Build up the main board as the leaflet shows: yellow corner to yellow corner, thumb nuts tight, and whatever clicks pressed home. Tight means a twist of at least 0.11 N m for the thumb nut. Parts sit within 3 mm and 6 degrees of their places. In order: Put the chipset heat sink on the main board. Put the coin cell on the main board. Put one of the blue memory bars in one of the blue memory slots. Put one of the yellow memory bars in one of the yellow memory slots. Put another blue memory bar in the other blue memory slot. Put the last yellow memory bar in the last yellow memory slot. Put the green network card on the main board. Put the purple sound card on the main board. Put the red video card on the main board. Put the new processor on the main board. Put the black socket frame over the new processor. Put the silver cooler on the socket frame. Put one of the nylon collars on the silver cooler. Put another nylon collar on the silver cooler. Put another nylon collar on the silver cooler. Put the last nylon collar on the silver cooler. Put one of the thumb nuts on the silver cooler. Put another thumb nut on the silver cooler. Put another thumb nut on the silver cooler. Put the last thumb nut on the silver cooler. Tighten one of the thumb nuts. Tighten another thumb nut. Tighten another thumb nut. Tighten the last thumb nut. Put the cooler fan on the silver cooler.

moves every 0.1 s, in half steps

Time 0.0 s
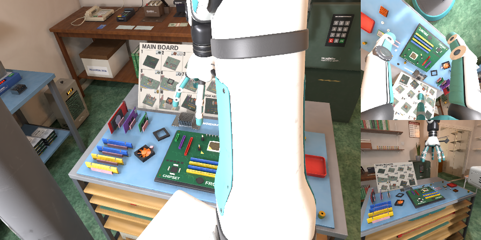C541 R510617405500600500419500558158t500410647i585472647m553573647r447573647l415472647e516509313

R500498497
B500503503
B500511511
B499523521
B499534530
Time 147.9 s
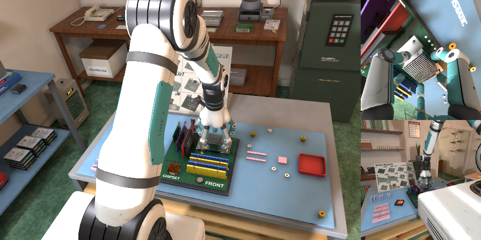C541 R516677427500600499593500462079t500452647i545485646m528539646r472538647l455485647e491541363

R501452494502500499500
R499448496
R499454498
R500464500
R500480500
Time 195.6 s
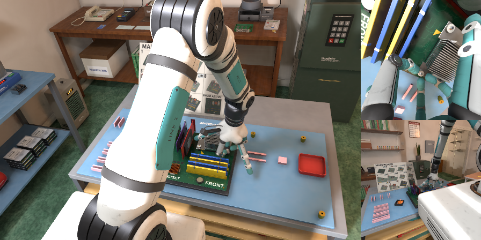C541 R526685418487599506565504576020t500482632i612464630m510514633r489515633l387463629e501543360

hold
Rl498499498
R500496497
R499484498
R499470498l499500499
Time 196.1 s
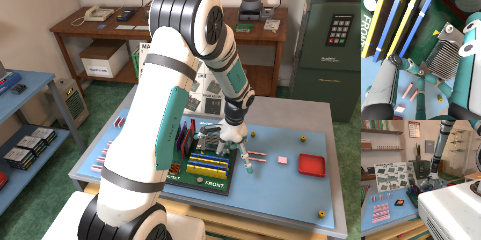C541 R526683418487599506565504576020t500482632i613463629m510514632r489514632l387463629e500542359

R499456498497500492500
R499452498494500485500
R499456498493498483500
R499468498492498486500
R500482497
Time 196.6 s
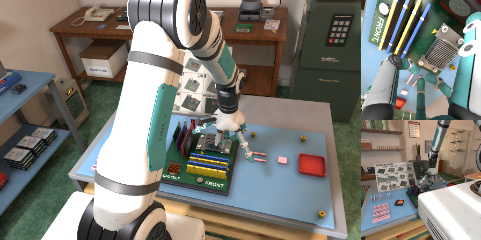C541 R526673418499600501564500577020t500482632i613463629m510514632r489514632l387463629e494536355

hold
hold
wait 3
Rt500497503m502502503r498502503
Rt500483512m509512510r491512510
Rt500460517m526536518r474536518
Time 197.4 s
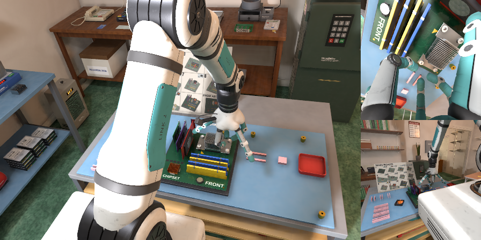C541 R526673417499600500564500577036t500473640i613463629m515520639r485520639l387463629e494536355

Rt500444513m535548514r465548514
Rt500446503m533546504r467546504
hold
Rt500483496m510514495r490514495
Rr496505498
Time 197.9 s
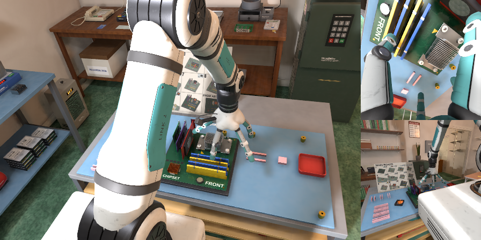C541 R526673417499600500564500577158t500411647i613463629m552571647r448571647l387463629e494536355

hold
Rm501501500
hold
R500498503500496500500t500507500m497496500r502497500
R501496512500490500500t500511500m495493500r504495500
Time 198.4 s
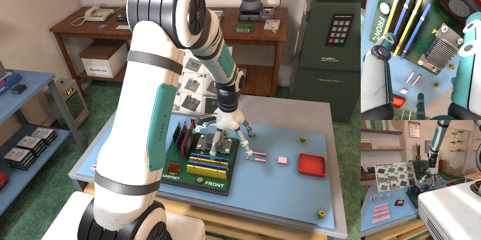C541 R526672418499600500563501578158t500414647i613463629m551570647r448571647l387463629e494536355

R503496518500482500500t500512500m494491500r506492500
R502494523501472502500t500510500m494492500r506492500
R503494528501464502500t500507500m494491500r506492500
R504494532501460502500t500505500m493491500r506492500
R504494532501456504500t500504500m493491500r506492500
